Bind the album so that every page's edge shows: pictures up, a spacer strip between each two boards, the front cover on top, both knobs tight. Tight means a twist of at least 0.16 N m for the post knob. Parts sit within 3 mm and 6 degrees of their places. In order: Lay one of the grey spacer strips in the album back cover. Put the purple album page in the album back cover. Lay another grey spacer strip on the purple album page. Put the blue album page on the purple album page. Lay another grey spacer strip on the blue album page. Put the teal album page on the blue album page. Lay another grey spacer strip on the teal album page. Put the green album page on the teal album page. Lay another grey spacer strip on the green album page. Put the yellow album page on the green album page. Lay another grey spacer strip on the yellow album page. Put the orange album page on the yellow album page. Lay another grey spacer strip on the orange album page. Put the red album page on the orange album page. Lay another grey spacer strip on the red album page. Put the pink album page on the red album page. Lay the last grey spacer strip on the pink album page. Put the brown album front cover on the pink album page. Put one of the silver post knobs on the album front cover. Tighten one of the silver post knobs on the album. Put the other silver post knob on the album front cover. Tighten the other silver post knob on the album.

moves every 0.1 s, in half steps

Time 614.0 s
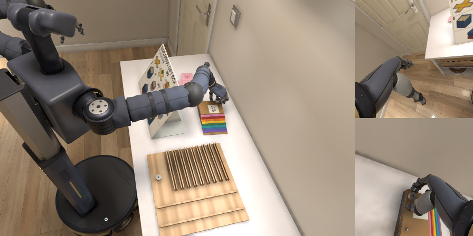C551 R572735473500600500599500487039t516520624i523574625m506574625r490541562l478540555e525656404 L377678523500600500433500426096t515512623i521394624m504394625r487393622l472396602e287634472

R502498499500484500500r500500502
R500496500500470500500r500500502l501500502
R500496500500462500500t499500500
R500496500502460499500r500500501l500500502
R500498500502460499500r500499501
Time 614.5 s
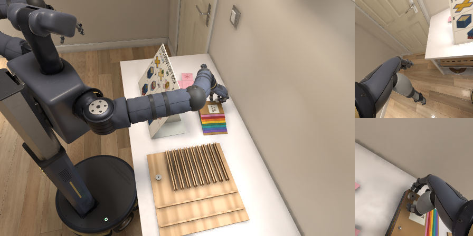C551 R572734473500600500599500513040t515519624i523574625m506574625r490541565l479540558e527655397 L377678523500600500433500426096t515512623i521394624m504394625r487393622l472396602e287634472

R498498501500462500500l500500501
R499500498500462500500r500499501
R500500500500462500500
R500500500501460502500e503494476
R500500500501460502500
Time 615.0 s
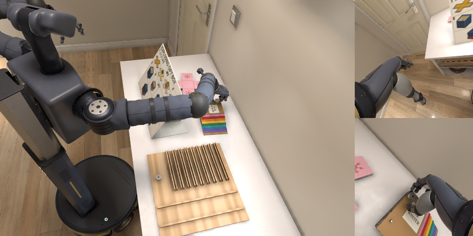C551 R572734473500600500588500547040t515519624i523574625m506574625r490540566l478539559e528655390 L377678523500600500433500426096t515512623i521394624m504394625r487393622l472396602e287634472

R500500500502462499500
R500500500502462499500
R499500498500462500500
R501500498500462500500
R500500500500462500500
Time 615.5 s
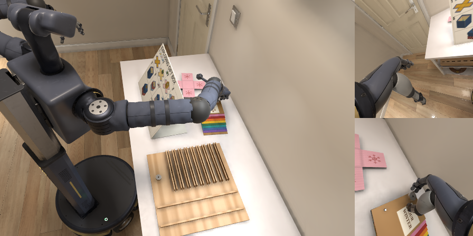C551 R572734473500600500566500575040t515519624i523574625m506574625r490540566l478539559e529656384 L377678523500600500433500426096t515512623i521394624m504394625r487393622l472396602e287634472

R500500500500460500500
R502500499500460500500
R501500498500460500500
R499500498500460500500
R500500500500460500500
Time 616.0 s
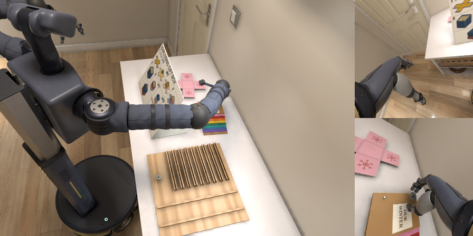C551 R572734473500600500535500594040t515519624i523574625m506574625r490540566l478539559e529663382 L377678523500600500433500426096t515512623i521394624m504394625r487393622l472396602e287634472

R500500500500462500500
R500500500500462500500
R500500500500460500500
R500500500500460500500
R500500500500460500500
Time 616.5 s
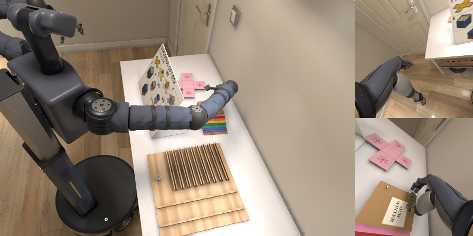C551 R572734473500600500500500600040t515519624i523574625m506574625r490540566l478539559e528669387 L377678523500600500433500426096t515512623i521394624m504394625r487393622l472396602e287634472

R500500500500460500500
R500498500500462500500
R500500500499464498500
R500500500499476498500
hold
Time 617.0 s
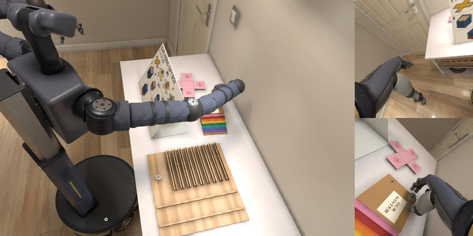C551 R572734473500600500468500595040t515519624i523574625m506574625r490540566l478539559e525672400 L377678523500600500433500426096t515512623i521394624m504394625r487393622l472396602e287634472

hold
hold
Rt500505500i500495500m500495500
hold
Ri500495500m500495500
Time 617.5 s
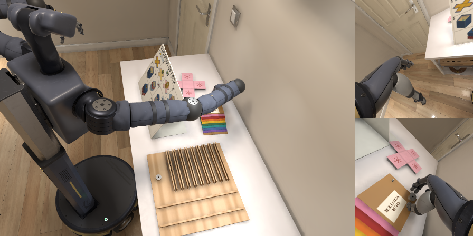C551 R572734473500600500468500595033t515523624i523571626m506571625r490540566l478539559e525672400 L377678523500600500433500426096t515512623i521394624m504394625r487393622l472396602e287634472

Rt500503500i500495500m500495500
Rt500503500i500495500m500495500
Rt500503500i500495500m500495500
Rt500503500i500494500m500495500
Rt500504500i500494500m500495500
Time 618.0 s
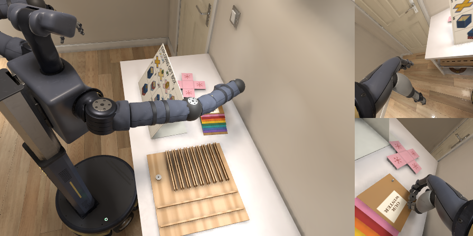C551 R572734473500600500468500595022t515527624i524564626m506564625r490540566l478539559e525672400 L377678523500600500433500426096t515512623i521394624m504394625r487393622l472396602e287634472

Rt500504500i500499500m500501500
Rt500502499i500498499m500499499
Rt501506498i499496498m500497498r500500499l501500499
Rt501510498i499493498m500493498r500500497l501500497
R500500500500508500500t501510498i499493498
R499502498500522500500i499493498r500500497e513488461
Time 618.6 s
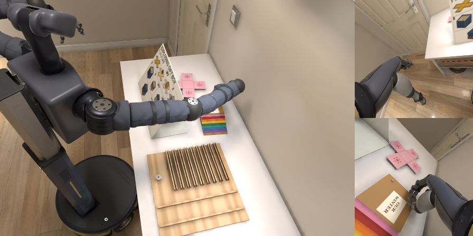C551 R572734473500600500470500595019t515528624i524562625m507562625r490540564l479540557e525672399 L377678523500600500433500426096t515512623i521394624m504394625r487393622l472396602e287634472

R499504498500534500500t501511497r500500497l500500498
R499506498500538500500t502511497l500500498
R499506498500538500500r500500497l500501498
R499506498500536500500
R499506498501536502500m499495498r500501497l500501498
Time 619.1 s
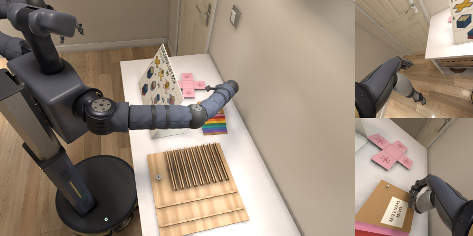C551 R572734473501600500502500600019t514529624i524561625m507562625r490540560l479540554e528668387 L377678523500600500433500426096t515512623i521394624m504394625r487393622l472396602e287634472

R499506498501538502500
R499506498500538500500
R499506498500536500500t503510498r500501498l500501498e503468491
R499506498500528500500
R499506498498514501500
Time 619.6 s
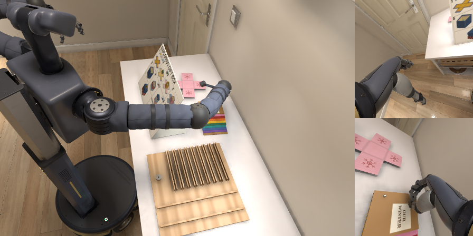C551 R572734473500600501533499594018t514529624i524561625m506563625r490541557l478542551e529662383 L377678523500600500433500426096t515512623i521394624m504394625r487393622l472396602e287633472

Rr500502499
hold
hold
R499506498500516500500
R500506500500530500500
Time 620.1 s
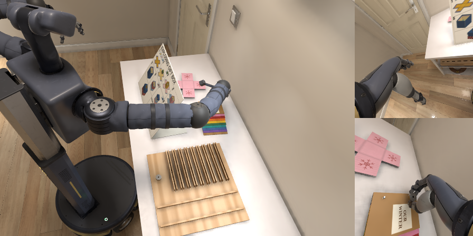C551 R572734473500600501539499592018t514529624i524562625m506563625r490543556l478542551e529661383 L377678523500600500433500426096t515512623i521394624m504394625r487393622l472396602e287634472

R499506498498536501500
R499504498498538501500
R500504500498538501500t503510497i499494498m500494498
R500504500498536501500
R499504498500536500500e500502508
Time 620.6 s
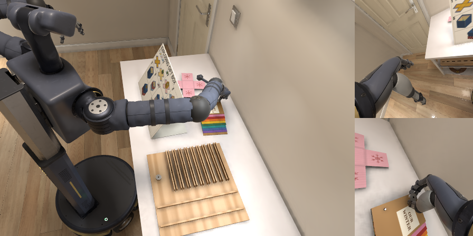C551 R572735473499600500567500574016t516530624i524560625m506562625r490543556l478542551e529655386 L377678523500600500433500426096t515512623i521394624m504394625r487393622l472396602e287634472

R499504498499538498500 Le500504500
R501504498499538498500
R500502500500534500500
R500502500498522501500t500509498i499496499
hold
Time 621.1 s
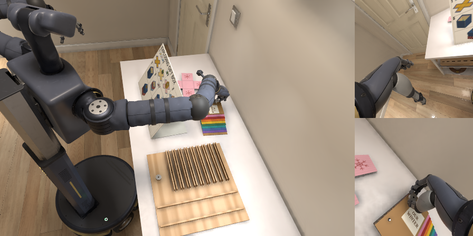C551 R572735473500600500586500551016t516530624i524560625m506562625r490543556l478542551e528656388 L377678523500600500433500426096t515512623i521394624m504394625r487393622l472396602e287634472

R500502500
R500504500500500500500
hold
hold
R500504500498514501500
R500504500498528501500e496496522
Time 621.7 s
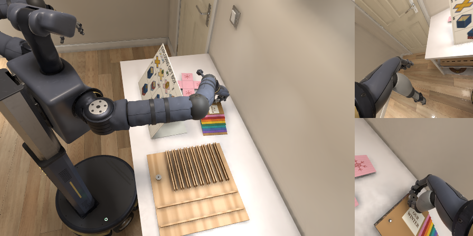C551 R572735473500600500588500547016t516530624i523559625m506562625r490543556l478542551e528656389 L377678523500600500433500426096t515512623i521394624m504394625r487393622l472396602e287634472

R500504500500536500500
R500504500500536500500
R500502500500536500500
R498502501498536501500t500510498m500493498
R498502501498536501500e491500532
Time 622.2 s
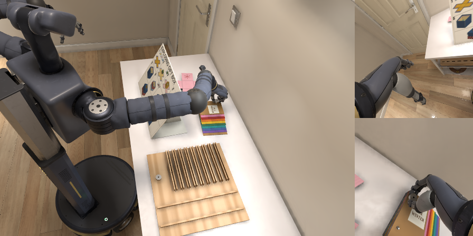C551 R572735473501600500599499516016t515530624i523559625m506562625r490543556l478542551e527656396 L377678523500600500433500426096t515512623i521394624m504394625r487393622l472396602e287633472

R498502501501536502500
R498502501501536502500
R498502501498534501500
R498502501498522501500
hold
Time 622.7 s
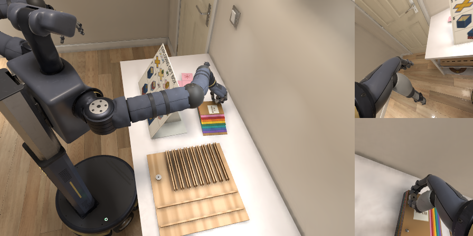C551 R572735473500600500599500487016t514531624i523559625m506563626r490543556l478542551e525657403 L377678523500600500433500426096t515512623i521394624m504394625r487393622l472396602e287634472

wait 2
Rt501505499i500498500m500496499
Rt499500500i500499500m500499500
Rt500499500i500502500m500501500
Rt500497500i500503500m500503500
Rt500496500i500504500m500504500
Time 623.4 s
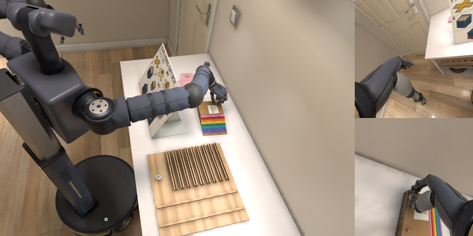C551 R572735473500600500599500487020t514529624i524562625m506565626r490543556l478542551e525657404 L377678523500600500433500426096t515512623i521394624m504394625r487393622l472396602e287634472

Rt500492500i500509500m500508499r500499502l500499501
Rt501492500i500511500m500509499r500497503l501497503
Rr500499505l500499504
Rm500503500r500499503l500499503
Ri500502500r500501505l500500506
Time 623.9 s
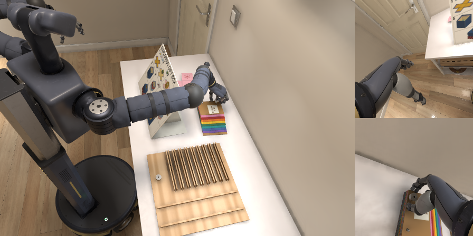C551 R572735473500600500599500487039t515520624i524573625m507575625r490541560l478540554e525657404 L377678523500600500433500426096t515512623i521394624m504394625r487393622l472396602e287634472

R502500499500490500500r500499505
R502498499500476500500r500499505
R500496500500466500500r500500502e508486471
R499494498502462499500r500500501
R499496498500460500500
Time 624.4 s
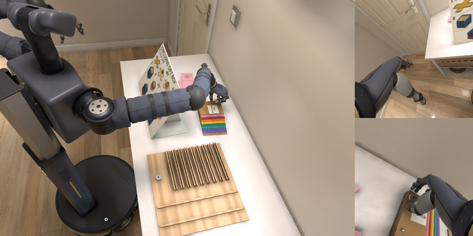C551 R572734473500600500600500509040t515519624i524574625m507575625r490541566l478540559e526655398 L377678523500600500433500426096t515512623i521394624m504394625r487393622l472396602e287634472

R501500498500460500500
R500500500500462500500
R500500500500462500500
R500500500500460500500
R501500498502462499500e503494476
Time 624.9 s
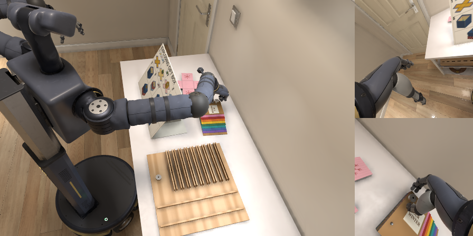C551 R572734473500600499590500544040t515519624i524574625m507575625r490540566l478540559e528656390 L377678523500600500433500426096t515512623i521394624m504394625r487393622l472396602e287634472

R502500499502462501500
R502498499501462502500
R500498500500462500500
R499500498500462500500
R499502498500460500500
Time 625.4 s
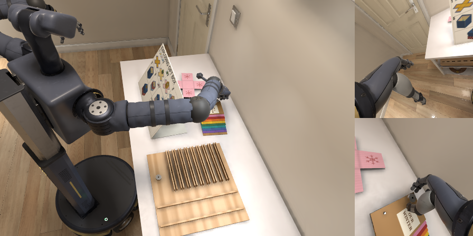C551 R572734473500600500569500573040t515519624i524574625m507575625r490540566l478540559e529656385 L377678523500600500433500426096t515512623i521394624m504394625r487393622l472396602e287635472

R500502500500460500500
R500500500500462500500
R499500498500462500500
R499500498500460500500
R499500498500460500500
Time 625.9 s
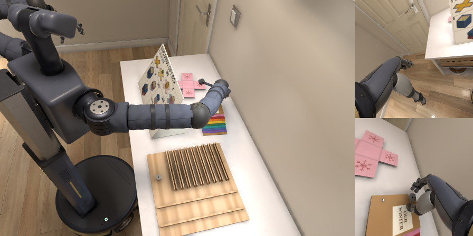C551 R572734473500600500539500592040t515519624i524574625m507575625r490540566l478540559e529662383 L377678523500600500433500426096t515512623i521394624m504394625r487393622l472396602e287635472

R500500500500460500500
R500502500500460500500
R500500500500460500500e496518520
R500500500500460500500
R500500500502460499500 L500500500
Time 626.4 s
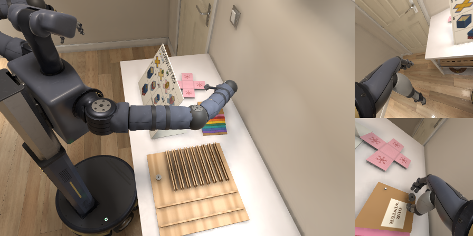C551 R572734473500600500503500600040t515519624i524574625m507575625r490540566l478540559e528668387 L377678523500600500433500426096t515512623i521394624m504394625r487393622l472396602e287635472

R500502500500462500500
R500500500500462500500
R501500502500460500500
R502500499499470498500
R500500500499486498500
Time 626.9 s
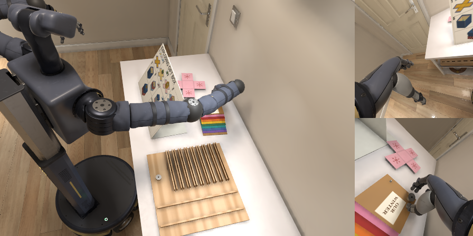C551 R572734473500600501470499595040t515519624i524574625m507575625r490540566l478540559e525672399 L377678523500600500433500426096t515512623i521394624m504394625r487393622l472396602e287635472

R499500498500496500500
hold
hold
hold
R499498498t500504500i500496500m500496500
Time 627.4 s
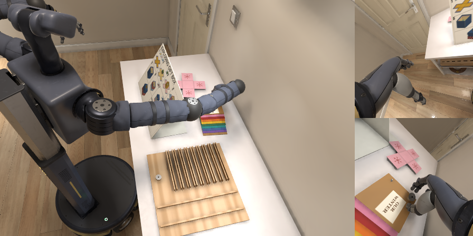C551 R572734473500600501468499595040t515519624i524574625m507575625r490540566l478540559e525672400 L377678523500600500433500426096t515512623i521394624m504394625r487393622l472396602e287635472

R498498494t500505500m500495500
Rt500505500i500496500m500495500
Rt500504500i500496500m500495500
Rt500504500i500496500m500495500
Rt500504500i500496500m500495500
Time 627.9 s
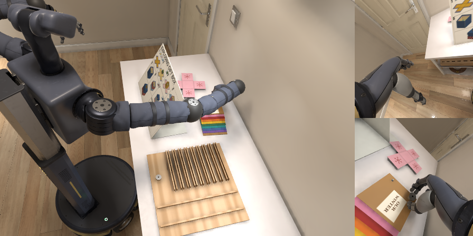C551 R572734472500600501468499595027t515526624i524568625m506567625r490540566l478540559e525672398 L377678523500600500433500426096t515512623i521394624m504394625r487393622l472396602e287635472

Rt500504500i500496500m500495500
R499500498t500504500i500496500m500495500
Rt500504500i500496500m500498500
R500500500498502501500t500501500i499500500
R500502500498514501500t500505498i499498499m500497498r500500499
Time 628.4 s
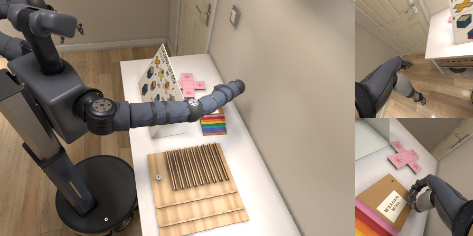C551 R572734472500600500469500595020t515529625i524564626m507564626r490540566l478540559e525672398 L377678523500600500433500426096t515512623i521394624m504394625r487393622l472396602e287635472

R500504500500528500500t501509497i499496499m500495498r500500497l501500498
R500506500500536500500t501509498m500496499e512486449
R500506500500538500500r500500497l501500497
R498504501500538500500t502508498m499496499r500500497
R498504501500536500500t502510497i500495498m499495498r500500497l500500498
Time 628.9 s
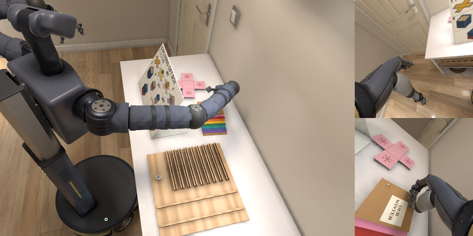C551 R572735472500600500499500600018t514530624i523564625m506563625r490540562l479540556e528669387 L377678523500600500433500426096t515512623i521394624m504394625r487393622l472396602e287635472

R500504500500536500500t502511497r500500497l500500498
R500504500500536500500r500500497l500500498
R498502501500536500500l500501498
R498502501500534500500t503510497i499495499r500501498l500501498
R498502501500522500500
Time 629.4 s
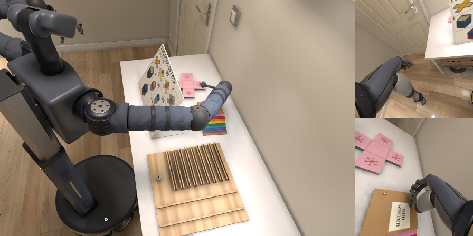C551 R572735472500600500531500595018t514530624i524563625m506562625r490540558l479541553e529664382 L377678523500600500433500426096t515512623i521394624m504394625r487393622l472396602e287635472

Rr499501498l500501498
hold
hold
Rt503510498r500502499
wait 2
R501502502500516500500e499480504
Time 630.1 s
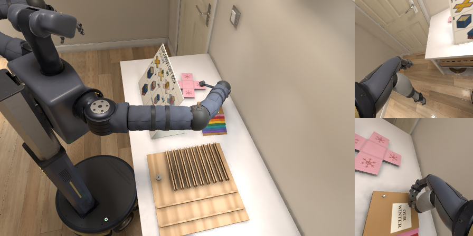C551 R572735472500600500535500594018t514530624i524564625m506562625r490543556l478542551e529663382 L377678523500600500433500426096t515512623i521394624m504394625r487393622l472396602e287635472

R501504502500530500500 Le500494500
R498504501500536500500
R498502501500536500500
R499502502498536501500e498474515
R501502502498538501500
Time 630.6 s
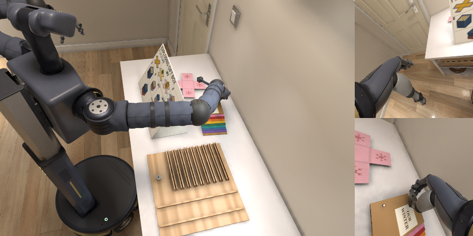C551 R572735472500600500562500579018t515530624i524564625m506562625r490543556l478542551e529656383 L377678523500600500433500426096t515512623i521394624m504394625r487393622l472396602e287634472

R500502500499538498500
R500502500499538498500
R501502502500536500500e496488522
R501502502500534500500
R501500502498522499500
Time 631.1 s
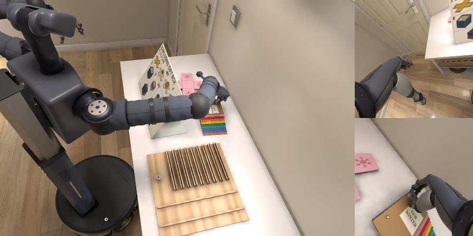C551 R571735472500600501584500554018t515530624i524564625m506562625r490543556l478542551e528653388 L377678523500600500433500426096t515512623i521394624m504394625r487393622l472396602e287634472

hold
R501502502500502500500
Rt504511497i498494498
hold
R502502499500502500500
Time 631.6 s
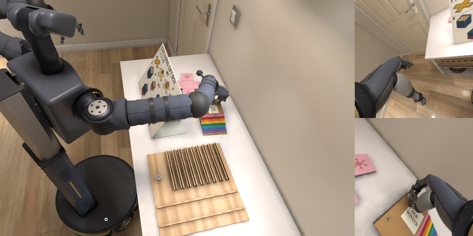C551 R571735472500600501586500551018t516530624i523564625m506562625r490543556l478542551e528653389 L377678523500600500433500426096t515512623i521394624m504394625r487393622l472396602e287634472

R500502500498514501500
R501502502498528501500
R501502502500536500500
R501502502500536500500
R501502502500536500500t501510497m501497499
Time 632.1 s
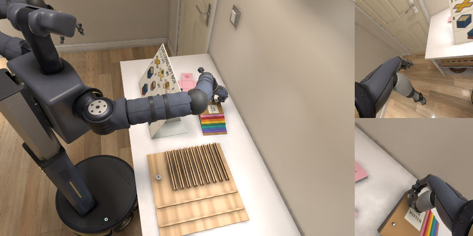C551 R571735472500600500596500529018t516530624i523564625m506561625r490543556l478542551e527654393 L377678523500600500433500426096t515512623i521394624m504394625r487393622l472396602e287634472

R501502502500536500500
R501502502500536500500
R501502502500536500500e489498534
R500502500500536500500 Le500500500
R500500500498534501500
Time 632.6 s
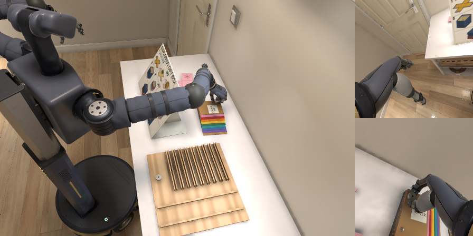C551 R571735472500600501600500497018t515530624i523563625m507561625r490543556l478542551e525654401 L377678523500600500433500426096t515512623i521394624m504394625r487393622l472396602e287635472

R501502502498522501500
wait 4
Rt502508498i500496499m500498499
Rt501503500i500499500m500499500
Rt500499500i500501500m500501500
Rt500498500i500502500m500502500
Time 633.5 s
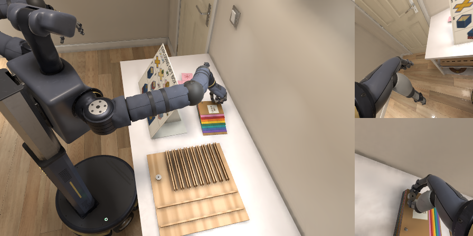C551 R571735472500600500599500487020t515528624i523565625m507563625r490543556l478542551e524654404 L377678523500600500433500426096t515512623i521394624m504394625r487393622l472396602e287634472

Rt500497500i500503500m500503500
Rt500496500i500504500m500504500
Rt500492500i500508500m500510500r500498504l500499501
Rr500499504l501498505
Rr500498507l500499504
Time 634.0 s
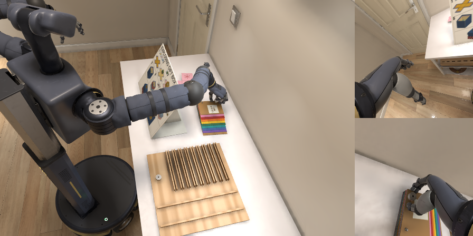C551 R571735472500600500599500487038t515520624i523573625m507573625r490541559l479540554e524654404 L377678523500600500433500426096t515512623i521394624m504394625r487393622l472396602e287634472

Rl500499503
R502500499500498500500r500500503l500500502
R500498500500484500500r500500502
R499496498500470500500r500500502l500500502
R499494498502462499500r500500502
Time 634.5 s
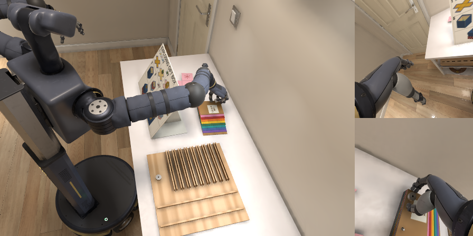C551 R571735472500600500600500502040t515519624i523574625m507574625r490541565l478540557e525654401 L377678523500600500433500426096t515512623i521394624m504394625r487393622l472396602e287634472

R500494500502460499500r500500502l500500502
R500498500500460500500
R500500500500462500500
R500500500500462500500l501499501
R500500500500462500500i500501500
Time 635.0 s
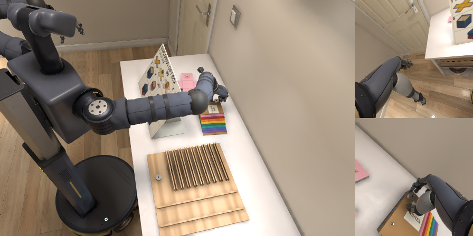C551 R572734472500600500593500537040t515519624i523574625m507574625r490541566l479539559e528653392 L377678523500600500433500426096t515512623i521394624m504394625r487393622l472396602e287634472

R500500500500462500500
R499500498500462500500e503498476
R499500498501460502500
R500500500502460501500
R500500500502462499500
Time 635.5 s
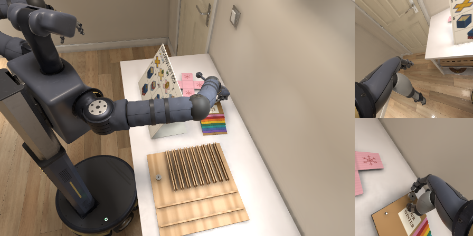C551 R571734472500600500573500568040t515519624i524575625m507574625r490540566l479539560e529654386 L377678523500600500433500426096t515512623i521394624m504394625r487393622l472396602e287634472

R501500498500462500500
R502500499500462500500
R500500500500460500500
R500500500500460500500
R500500500500460500500
